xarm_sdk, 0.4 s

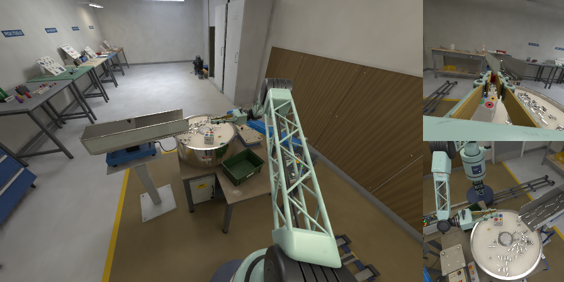R 949 -72 192, 6 100 -7, 100 -6 0, 15. Camera 62 188 769, 74 -20 -64, -26 -97 0
arm.set_servo_cartesian([949.1, -72.0, 192.0, -178.9, -86.2, 85.7])
arm.set_gripper_position(73)

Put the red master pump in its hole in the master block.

arm.set_servo_cartesian([949.4, -72.1, 187.1, -179.3, -86.1, 85.9])
arm.set_gripper_position(58)
